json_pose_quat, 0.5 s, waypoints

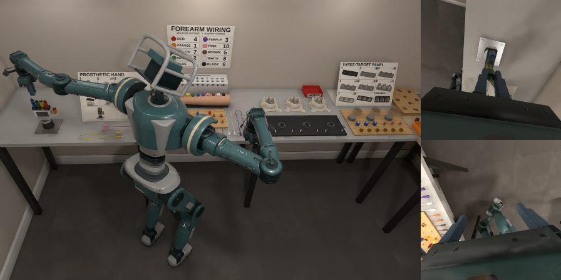R 290 -343 1023, 0 0 -100, -71 -70 0, 110. L -146 784 1055, 0 0 -100, 76 65 0, 16. Base. Camera -728 -755 2120, 60 38 -71, 59 -81 6
{"right": {"position": [0.290, -0.343, 1.023], "rotation": [0.001, 0.922, -0.386, 0.000], "gripper": 0.110}, "left": {"position": [-0.146, 0.784, 1.055], "rotation": [0.001, 0.420, 0.907, 0.000], "gripper": 0.016}, "base": [0.000, 0.000, 0.000]}

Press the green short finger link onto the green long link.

{"left": {"position": [-0.146, 0.784, 1.048], "rotation": [0.002, 0.420, 0.908, 0.000], "gripper": 0.000}}
